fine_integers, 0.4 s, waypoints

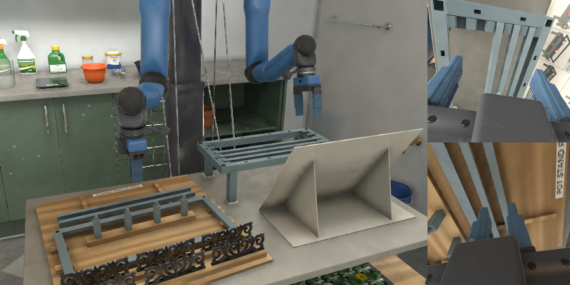R 394 -438 964, -3 1 -100, -99 14 3, 24. L 445 174 1073, 26 -5 -97, 95 -17 26, 94. Base. Camera 1412 -827 1492, -78 50 -37, 53 85 2
39398,-43757,96438,20512,-23628,-473,2444,44527,17379,107325,22460,18794,2453,9400,0,0,0

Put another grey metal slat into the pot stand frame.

37563,-59568,92555,21171,-23170,-57,2445,44541,17375,107316,22466,18802,2459,9400,13,-4,-2
